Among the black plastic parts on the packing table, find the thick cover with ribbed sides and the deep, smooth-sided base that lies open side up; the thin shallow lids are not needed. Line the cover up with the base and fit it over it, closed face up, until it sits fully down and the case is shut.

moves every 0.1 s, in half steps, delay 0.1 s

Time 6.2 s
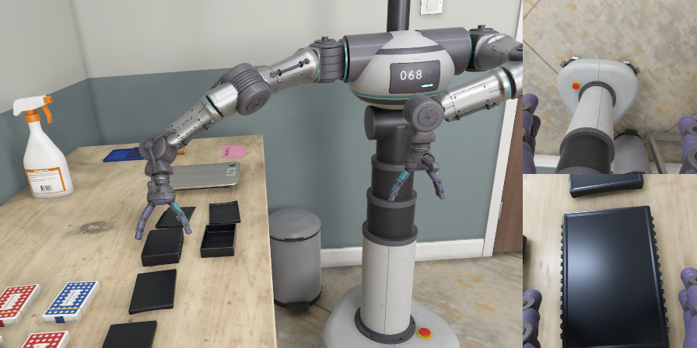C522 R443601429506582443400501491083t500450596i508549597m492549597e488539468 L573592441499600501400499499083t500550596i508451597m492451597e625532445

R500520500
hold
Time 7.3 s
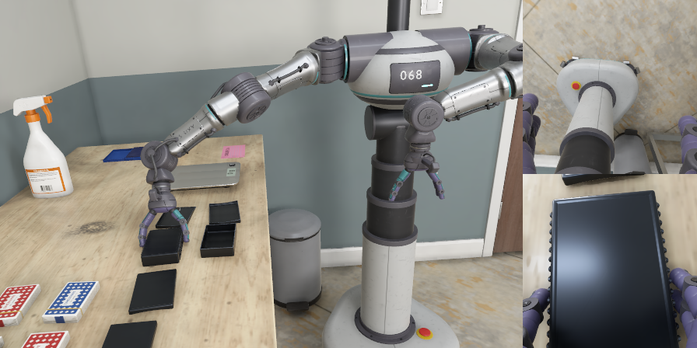C522 R443604429506582443400501491071t500458596i508540597m492540597e488542469 L573592441499600501400499499083t500550596i508451597m492451597e625532445

Rt500503500i500496500m500496500
Ri500496500m500496500
Ri500496500m500496500
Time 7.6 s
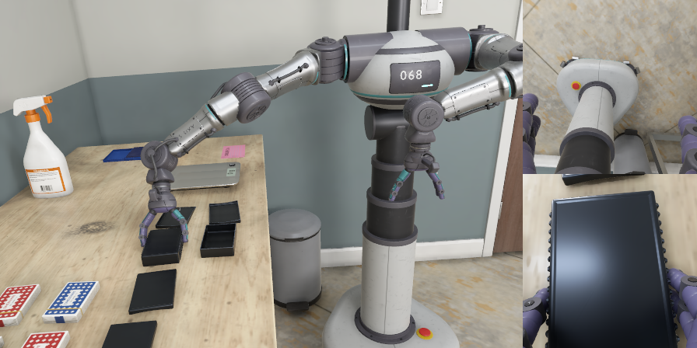C522 R443604429506582443400501491068t500459596i508538597m492538597e488542469 L573592441499600501400499499083t500550596i508451597m492451597e625532445

Rt500507501i500495501m500495501
Rt500526499i500482500m500482500
Rt500541491i500469496m500469496
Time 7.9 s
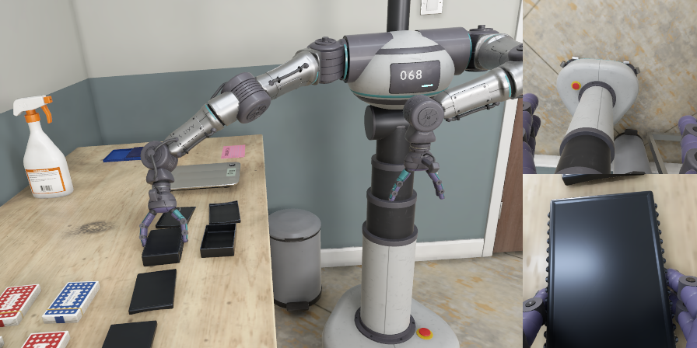C522 R443604429506582443400501491066t500461596i508537597m492537597e488542469 L573592441499600501400499499083t500550596i508451597m492451597e625532445

Rt500544488i500465494m500465494
Rt500543486i500463492m500463492
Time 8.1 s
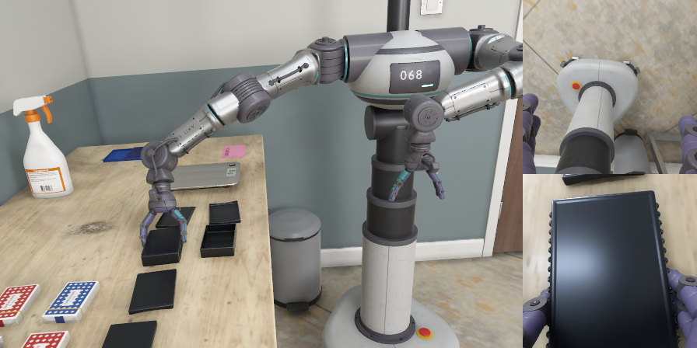C522 R443604429506582443400500491064t500463596i508537597m492537597e488542469 L573592441499600501400499499083t500550596i508451597m492451597e625532445

R500488500
R500468500i500462492m500462492
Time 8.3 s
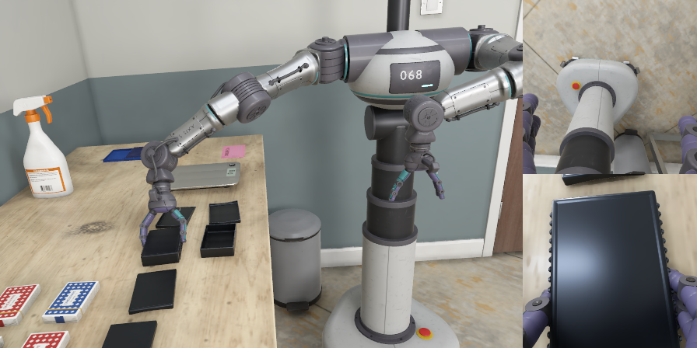C522 R443603429505582443400500491063t500463596i508538597m492538597e488541469 L573592441499600501400499499083t500550596i508451597m492451597e625532445

R512456503499500502500t500542487
R535452505499502504500
